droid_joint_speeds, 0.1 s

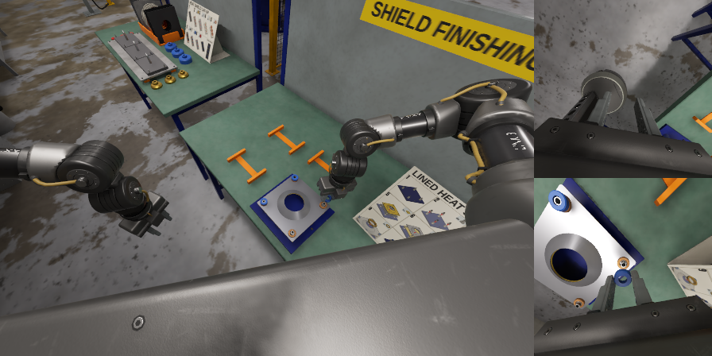R joints 81 44 -114 121 -67 -21 -16, 384 -289 141, 0 0 -100, 0 -100 0, 29. L joints 90 42 -118 132 -69 -18 51, 362 279 192, 0 0 -100, 82 -57 0, 42. Torso joints 941. Base. Head -10 58. Camera 118 -12 772, 52 -9 -85, -17 -98 0

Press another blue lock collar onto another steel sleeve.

[-0.10, -0.01, -0.01, -0.12, 0.08, -0.05, -0.12, 1.00, 0.00, 0.00, 0.00, 0.00, 0.00, 0.00, 0.00, 0.62, -0.001, 0.000, 0.000, 0.00, 0.00, 0.00]
